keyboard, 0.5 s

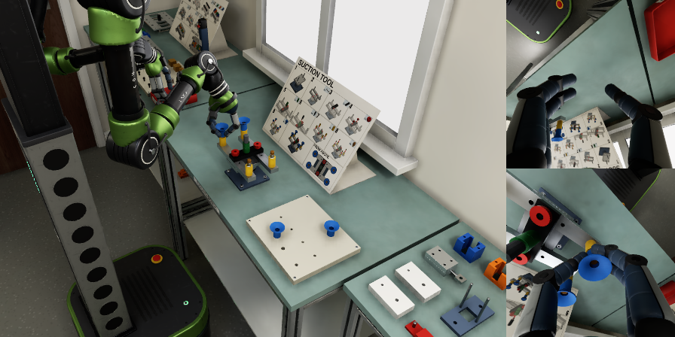R -100 827 1202, -6 100 6, -96 -7 27, 7, tips 0 -12 144, 12 9 145, -12 16 146. L -301 782 1388, 24 96 10, 16 -14 98, 42, tips 0 30 145, 12 -29 146, -12 -29 146. Base. Camera 970, 0 63 78, 100 1 0

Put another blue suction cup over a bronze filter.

R> d1 r3 w1 x7 thumb 0 3 -3 index 0 -3 -1 middle 0 -3 -2
